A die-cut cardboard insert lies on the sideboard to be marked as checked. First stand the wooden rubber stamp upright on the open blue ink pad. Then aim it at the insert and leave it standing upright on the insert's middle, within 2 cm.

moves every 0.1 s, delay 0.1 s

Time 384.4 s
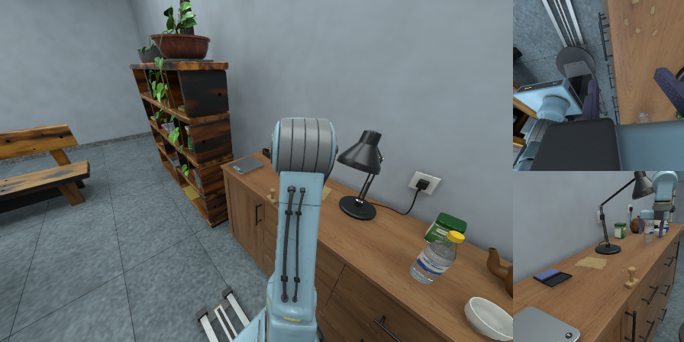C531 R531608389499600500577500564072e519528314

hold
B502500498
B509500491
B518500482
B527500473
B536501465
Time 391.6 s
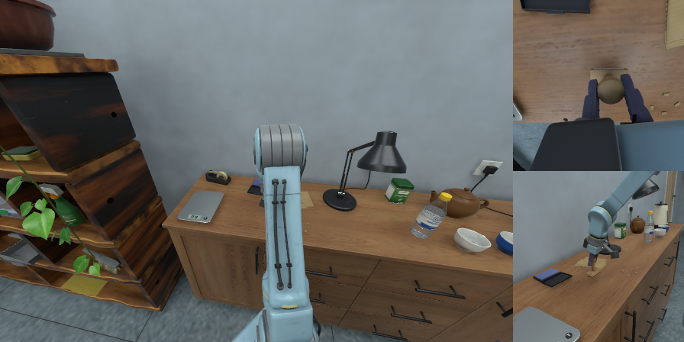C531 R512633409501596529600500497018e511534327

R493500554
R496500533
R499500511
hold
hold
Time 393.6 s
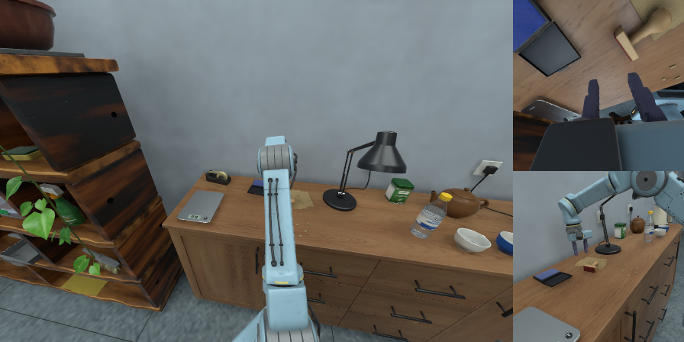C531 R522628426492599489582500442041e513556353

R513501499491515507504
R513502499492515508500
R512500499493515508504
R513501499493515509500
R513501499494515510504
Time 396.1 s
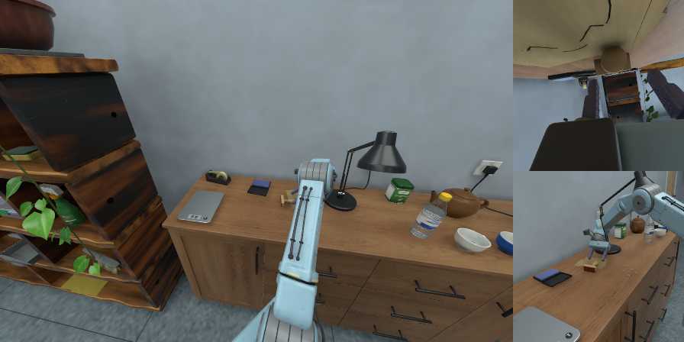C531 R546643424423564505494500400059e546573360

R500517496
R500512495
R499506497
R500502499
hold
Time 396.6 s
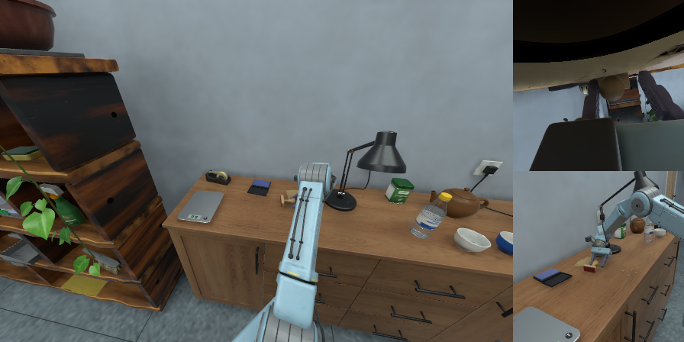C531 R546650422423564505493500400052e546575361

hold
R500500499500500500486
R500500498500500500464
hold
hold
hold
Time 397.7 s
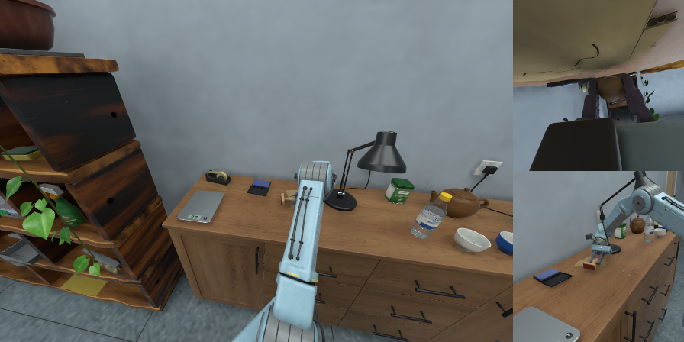C531 R546645422424564505493500400030e546573360

R499470500500492491500
R498476501500489488500
R495480504500488487500
R493481507501488486500
R490485510502487486500
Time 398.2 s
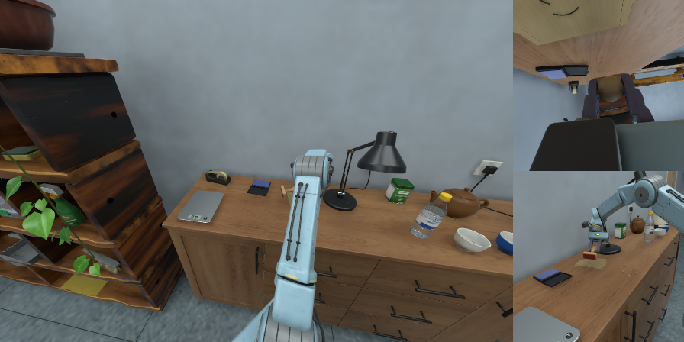C531 R545630422436577494509500400030e540566357

R487490513503487486500
R485495515503488487500
R484498516504488487500
R485500516505488487500
R484500516506488487500
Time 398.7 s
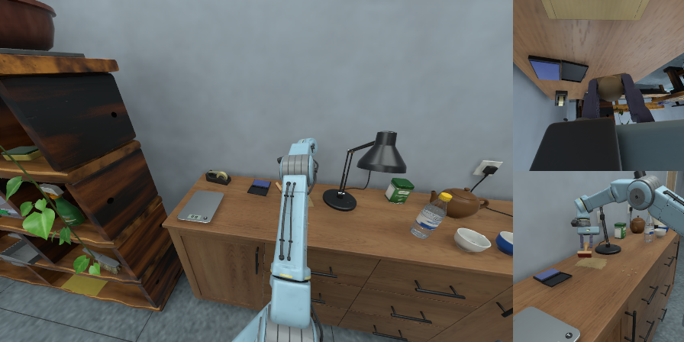C531 R538625429461591486533500405030e530567360

R484500516506488487500
R484500516506488487500
R485500516507488488500
R485500517508488489500
R484500517508488489500
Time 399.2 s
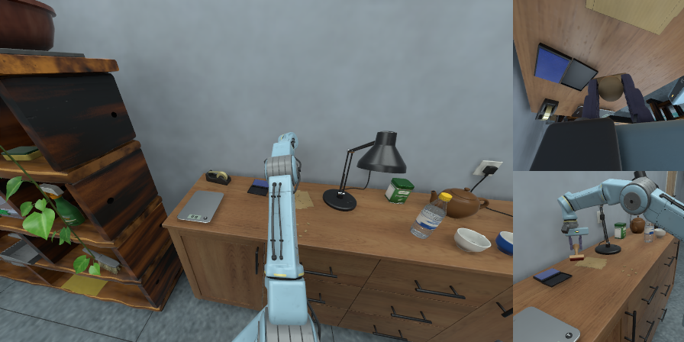C531 R529625438487599491554500416030e518569363

R484500516508488489500
R484499516509487489500
R484499516510487490500
R484500516511488491500
R484500516511488491500
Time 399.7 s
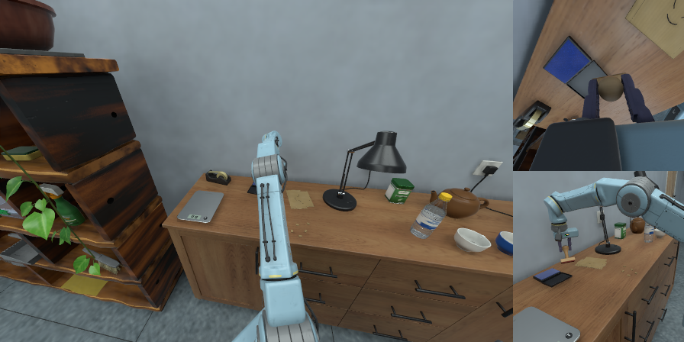C531 R520625447507599507573500431030e508569362

R484499516511488491500
R484499516511488492500
R484499516512488493500
R484500516513488493500
R484501516513488494500
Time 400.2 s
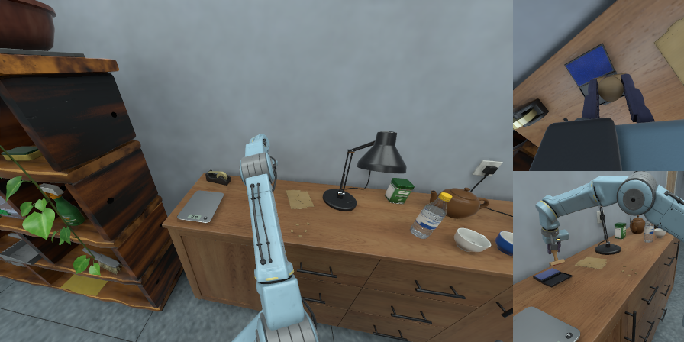C531 R512625456518593531586500450030e499566359

R485504515513488495500
R488509512512488495500
R491511508511490496500
R495508504507494498500
hold
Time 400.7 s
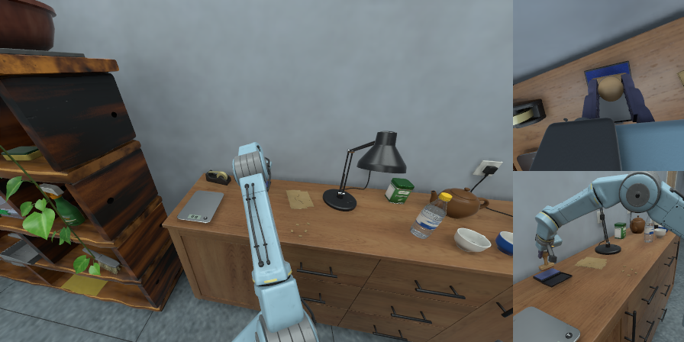C531 R505629463518581556595500470030e495564357

hold
hold
R500506499
R499511499
R499513500
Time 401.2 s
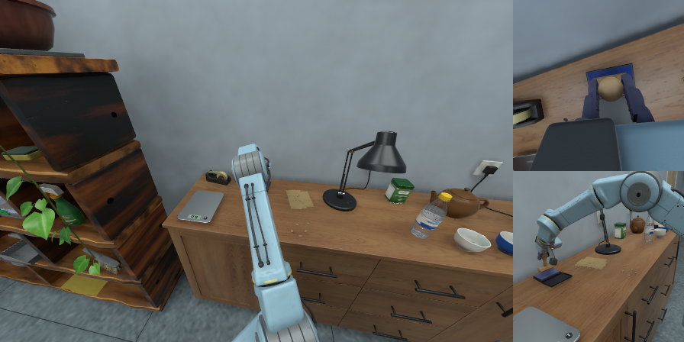C531 R504630463517580558596500472030e494564357

R500511500
R500509500
R500507499
hold
hold
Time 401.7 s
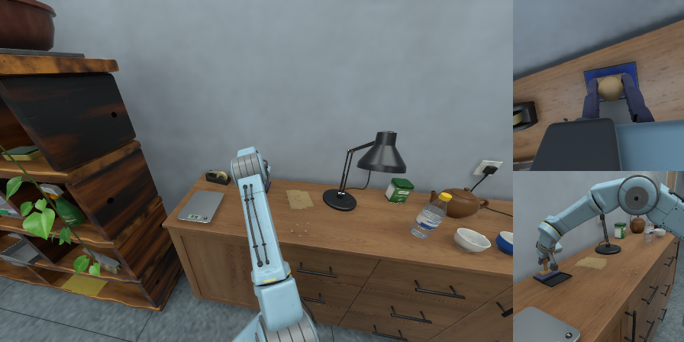C531 R504635463517580558596500472030e493566358

hold
R501505500500500501518
hold
hold
R500500500
hold
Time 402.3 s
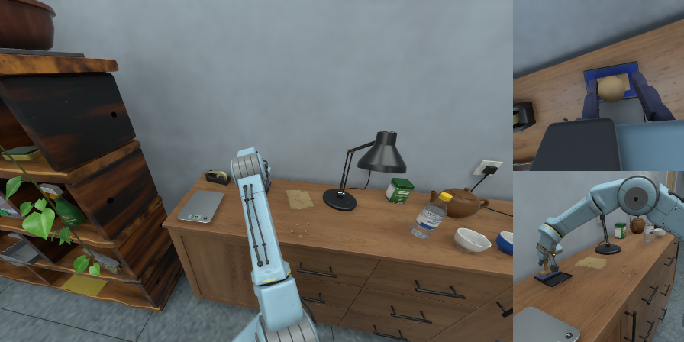C531 R504636463517580558596500472048e494566358

hold
R499500501
R496502504
R495503506
R498503505
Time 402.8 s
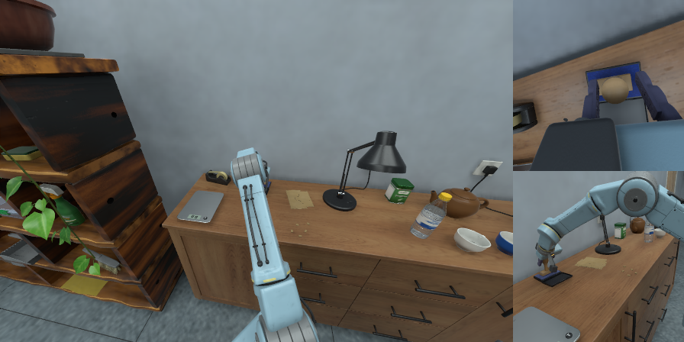C531 R503637464517580558596500472048e493567358

R501502503
R501502502
hold
hold
hold
R503500498500500500491
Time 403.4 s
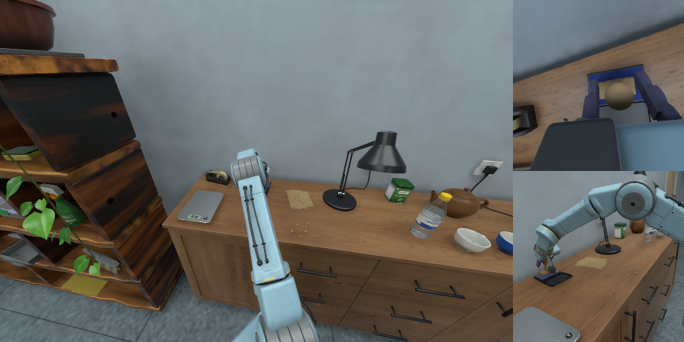C531 R503638466517580558596500472048e493569360

R505500497500500500468
R504500498
hold
hold
R500498500
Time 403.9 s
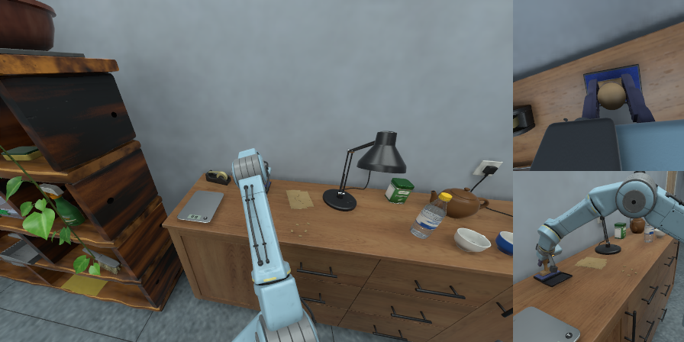C531 R504638465517580558596500472030e494568359

R502491499
R506483496
R517482489500498500500
R528487482499496500500
R536493477500494500500
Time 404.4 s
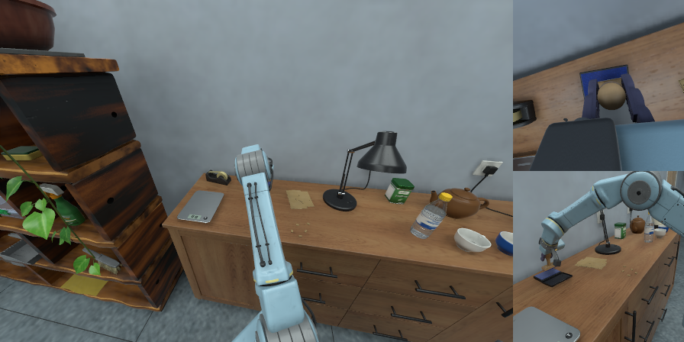C531 R510631461516580558597500474030e497563356

R539498474500493500500
R540500473500493500500
R540500473500493500500
R540499472500493500500
R541499473499493500500
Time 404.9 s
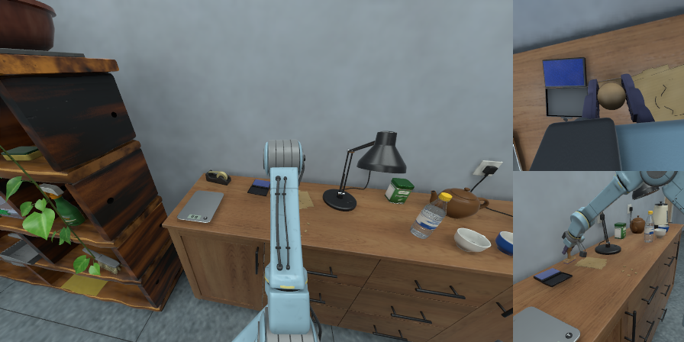C531 R531631447508580560599500486030e517550348

R540500474499493500500
R538500474500493501500
R534502477500494501500
R529505481500495500500
R518511488500497500500
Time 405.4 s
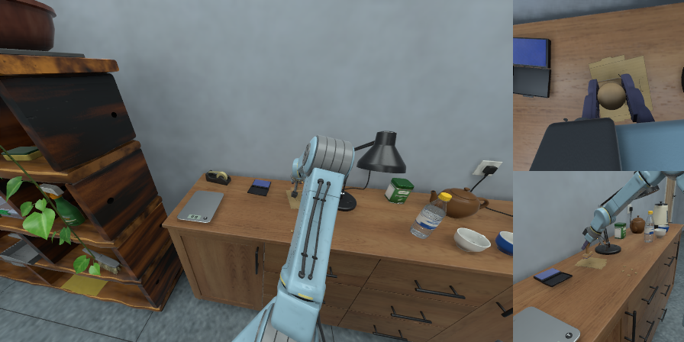C531 R551631434501580560600500499030e541545337

R510513493
R504509498500499500500
hold
hold
hold
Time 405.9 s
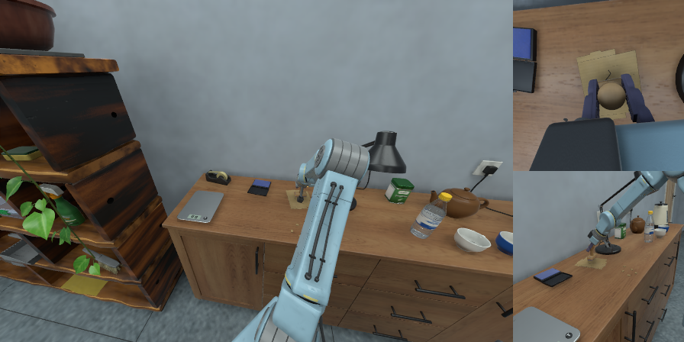C531 R555635431499580560600500501030e549546335

R499505499
R499510499
R499512500
R499510500
R499507500
